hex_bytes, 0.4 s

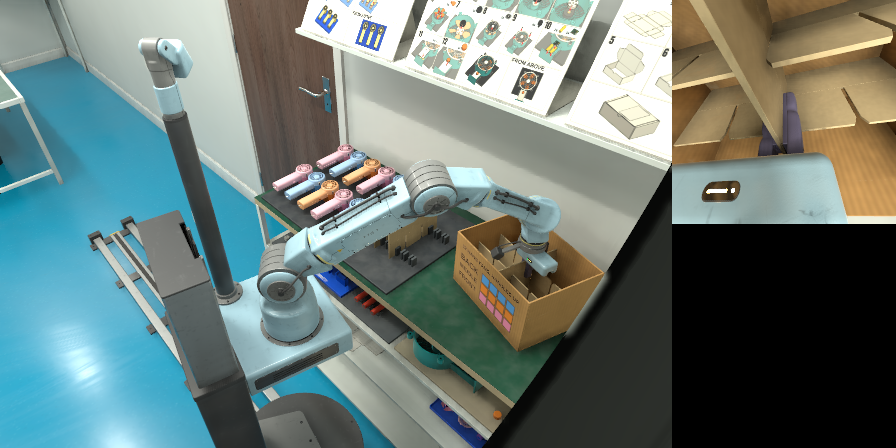R 433 987 982, 0 100 0, -39 0 92, 2. Base. Camera 1085, -4 63 78, 100 7 0

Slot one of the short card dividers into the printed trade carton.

7FB7E1971800800800FFB800800800
